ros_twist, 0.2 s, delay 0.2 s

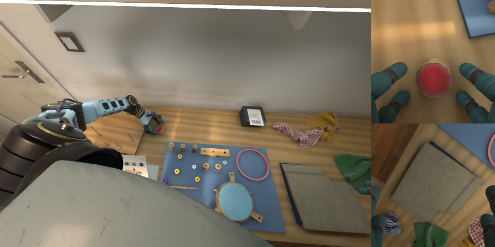R 378 -440 323, 0 0 -100, 50 87 0, 112, tips 19 -66 131, 19 66 131, -19 66 131, -19 -66 131. L 409 381 35, 13 -56 -82, -98 -21 0, 56, tips 19 36 131, 19 -36 131, -19 -36 131, -19 35 131. Base. Head 29 57. Camera 114 33 751, 47 26 -84, 48 -88 0

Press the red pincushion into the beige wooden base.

right_twist: {linear: {x: 0.000, y: 0.000, z: 0.000}, angular: {x: 0.00, y: 0.00, z: 0.00}}
right_gripper: {position: 0.112}
right_thumb: {thumb_x: 0.000, thumb_y: 0.000, thumb_z: 0.000}
right_index: {index_x: 0.000, index_y: 0.000, index_z: 0.000}
right_middle: {middle_x: 0.000, middle_y: 0.000, middle_z: 0.000}
right_ring: {ring_x: 0.000, ring_y: 0.000, ring_z: 0.000}
left_twist: {linear: {x: 0.002, y: -0.018, z: -0.017}, angular: {x: 0.00, y: 0.00, z: 0.00}}
left_gripper: {position: 0.043}
left_thumb: {thumb_x: 0.000, thumb_y: -0.011, thumb_z: -0.002}
left_index: {index_x: 0.000, index_y: 0.014, index_z: -0.001}
left_middle: {middle_x: 0.000, middle_y: 0.014, middle_z: -0.001}
left_ring: {ring_x: 0.000, ring_y: -0.014, ring_z: -0.001}
cmd_vel: {linear: {x: 0.000, y: 0.000}, angular: {z: 0.00}}
head: {pan: 0.00, tilt: 0.00}
